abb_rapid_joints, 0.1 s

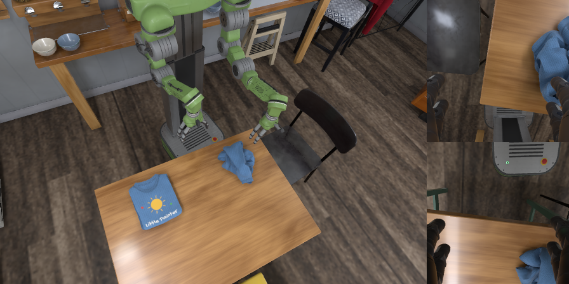R joints 0 -61 91 89 106 164 16, 334 -198 151, 0 0 -100, 0 100 0, 126, tips 18 -74 147, 18 74 147, -18 74 147, -18 -74 147. L joints -10 -4 76 36 126 140 -134, 535 117 128, 0 0 -100, 0 -100 0, 126, tips 18 74 147, 18 -74 147, -18 -74 147, -18 74 147. Torso joints 673. Base. Camera 909 -555 1205, -38 33 -86, 57 82 6
T_ROB_R: MoveAbsJ [0.1,-61.5,91.0,88.6,105.9,163.9,15.7], vmax, fine, tool0;
T_ROB_R: g_MoveTo 126.1;
T_ROB_R: Set_thumb [18.4,-73.8,146.7];
T_ROB_R: Set_index [18.4,73.6,146.7];
T_ROB_R: Set_middle [-18.4,73.6,146.7];
T_ROB_R: Set_ring [-18.4,-73.6,146.7];
T_ROB_L: MoveAbsJ [-10.0,-3.6,76.3,36.1,126.2,139.8,-133.8], vmax, fine, tool0;
T_ROB_L: g_MoveTo 126.1;
T_ROB_L: Set_thumb [18.4,74.0,146.6];
T_ROB_L: Set_index [18.4,-74.1,146.5];
T_ROB_L: Set_middle [-18.4,-74.1,146.5];
T_ROB_L: Set_ring [-18.4,74.1,146.5];
Set_torso [673.3];
Set_base [0.0,0.0,0.0];

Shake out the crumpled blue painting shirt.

T_ROB_R: MoveAbsJ [0.1,-61.7,91.2,88.5,105.8,164.0,15.7], vmax, fine, tool0;
T_ROB_L: MoveAbsJ [-10.0,-3.7,76.4,36.1,126.1,139.9,-133.9], vmax, fine, tool0;
